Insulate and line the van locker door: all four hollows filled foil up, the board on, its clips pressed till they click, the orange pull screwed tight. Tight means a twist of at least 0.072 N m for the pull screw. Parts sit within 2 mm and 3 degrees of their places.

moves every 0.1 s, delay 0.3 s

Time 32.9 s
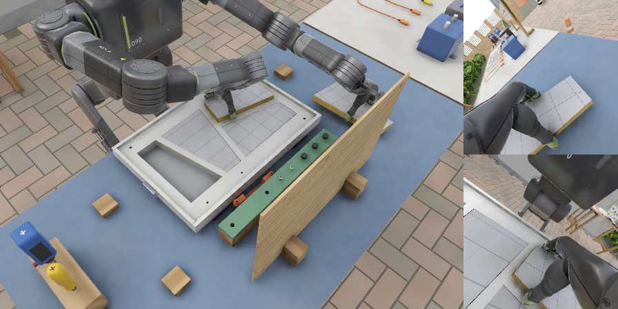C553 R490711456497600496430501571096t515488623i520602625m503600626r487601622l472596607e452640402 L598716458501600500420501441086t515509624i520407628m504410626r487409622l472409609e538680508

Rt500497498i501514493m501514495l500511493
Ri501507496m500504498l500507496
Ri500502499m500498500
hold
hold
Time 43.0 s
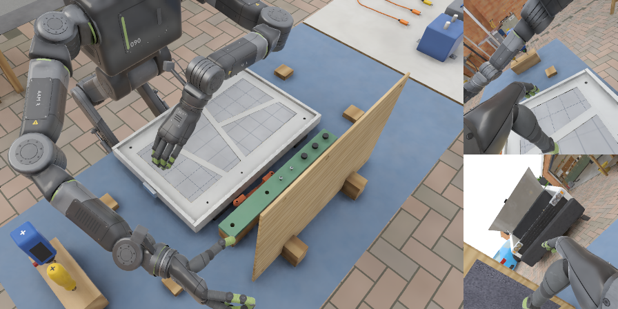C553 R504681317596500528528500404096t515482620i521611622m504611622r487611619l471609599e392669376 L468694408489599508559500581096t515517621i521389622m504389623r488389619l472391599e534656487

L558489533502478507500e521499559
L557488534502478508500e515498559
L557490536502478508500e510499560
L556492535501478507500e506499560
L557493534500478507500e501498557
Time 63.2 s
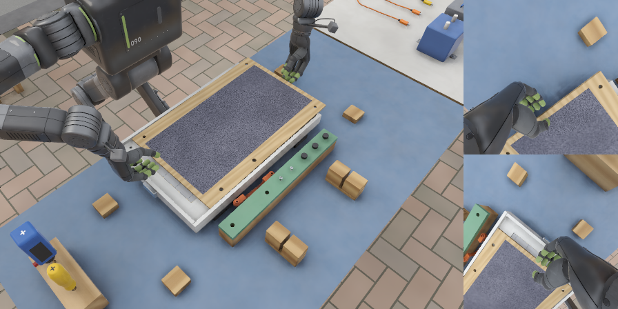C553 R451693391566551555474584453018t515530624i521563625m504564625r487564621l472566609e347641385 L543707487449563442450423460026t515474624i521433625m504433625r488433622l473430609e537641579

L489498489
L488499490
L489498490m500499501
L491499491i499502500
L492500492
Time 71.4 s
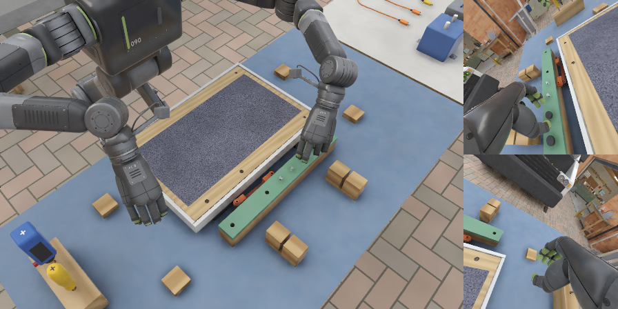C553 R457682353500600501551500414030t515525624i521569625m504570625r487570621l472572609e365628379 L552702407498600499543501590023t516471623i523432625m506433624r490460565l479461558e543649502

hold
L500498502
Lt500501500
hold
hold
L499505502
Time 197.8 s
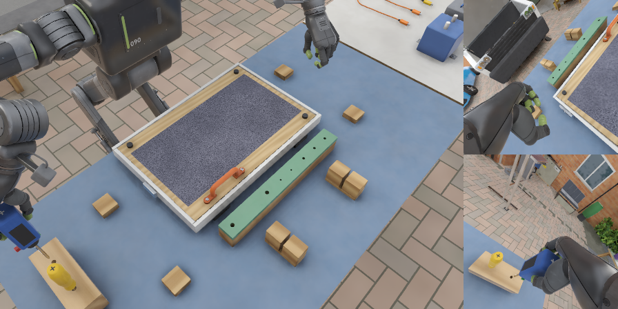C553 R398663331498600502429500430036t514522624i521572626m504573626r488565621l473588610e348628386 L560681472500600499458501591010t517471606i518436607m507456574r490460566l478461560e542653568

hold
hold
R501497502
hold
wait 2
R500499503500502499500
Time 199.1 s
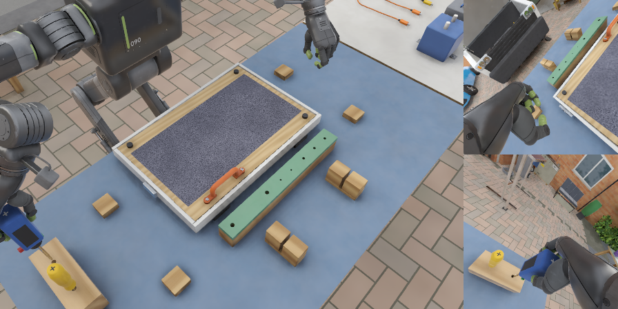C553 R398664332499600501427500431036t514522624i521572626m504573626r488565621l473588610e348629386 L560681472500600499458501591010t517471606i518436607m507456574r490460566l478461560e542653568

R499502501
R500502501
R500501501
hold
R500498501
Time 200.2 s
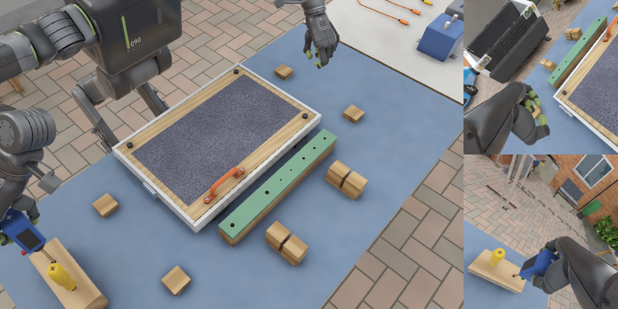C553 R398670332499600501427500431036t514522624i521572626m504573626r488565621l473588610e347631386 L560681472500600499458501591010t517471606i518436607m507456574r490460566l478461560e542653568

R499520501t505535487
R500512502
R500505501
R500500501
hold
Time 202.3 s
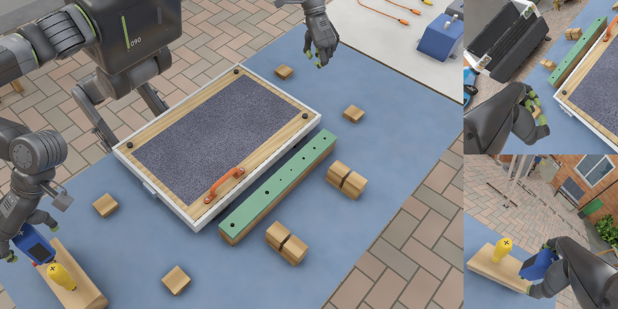C553 R398681332499600501427500431076t515501624i521592625m504592626r488592622l472606601e347634386 L560681472500600499458501591010t517471606i518436607m507456574r490460566l478461560e542653568

Rl500499501
R500498501l500499501
R500497501l500498501
R500492501l500497502
R500484501l500497501
R499475501l500497501
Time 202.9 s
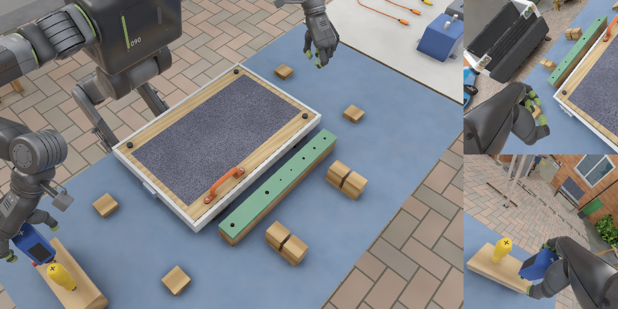C553 R398681332499600501427500431076t515501624i521592625m504592626r488592622l472600605e347634386 L560681472500600499458501591010t517471606i518436607m507456574r490460566l478461560e542653568

R499467501l500497501e502489501
R499462501l500497502e503486501
R499461500e504486501
R499468500
R500477501l500501500
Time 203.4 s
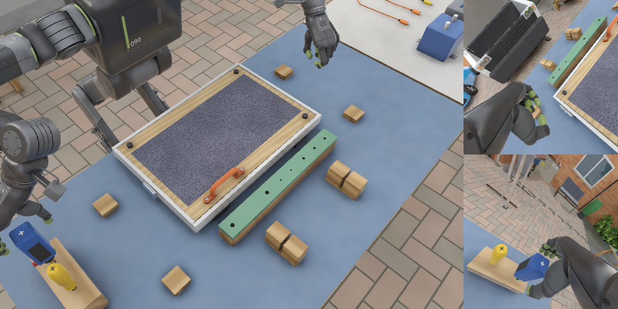C553 R398667332499600501427500431076t515501624i521592625m504592626r488592622l472594607e347630386 L560681472500600499458501591010t517471606i518436607m507456574r490460566l478461560e542653568

R500486501
hold
R500498501
hold
hold
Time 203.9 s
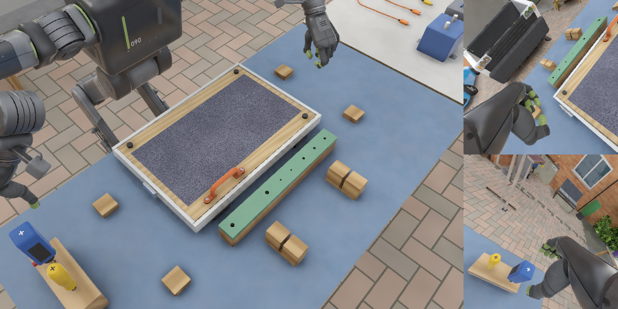C553 R397656332499600501427500431076t515501624i521592625m504592626r488593622l472593608e349626386 L560681472500600499458501591010t517471606i518436607m507456574r490460566l478461560e542653568

hold
hold
hold
hold
hold
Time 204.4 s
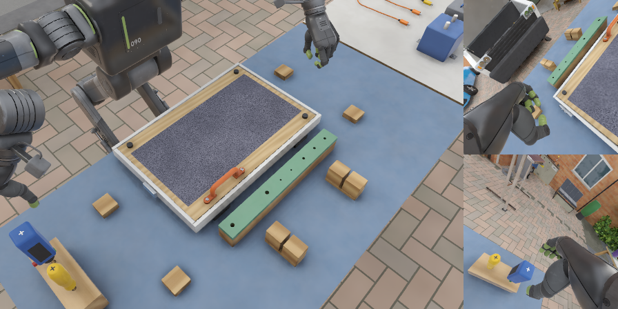C553 R398656332499600501427500431076t515501624i521592625m504592626r488593622l473593608e349626386 L560681472500600499458501591010t517471606i518436607m507456574r490460566l478461560e542653568

hold
hold
hold
hold
hold
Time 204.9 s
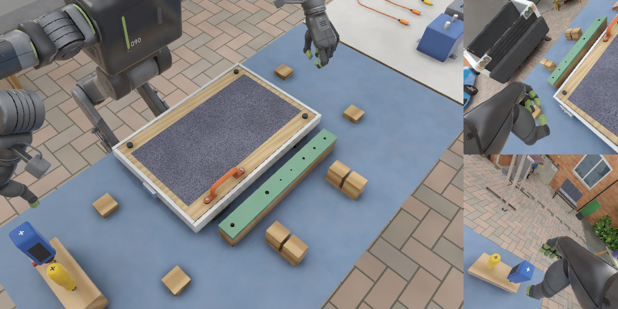C553 R398656332499600501427500431076t515501624i521592625m504592626r488593622l473593608e349626386 L560681472500600499458501591010t517471606i518436607m507456574r490460566l478461560e542653568

done
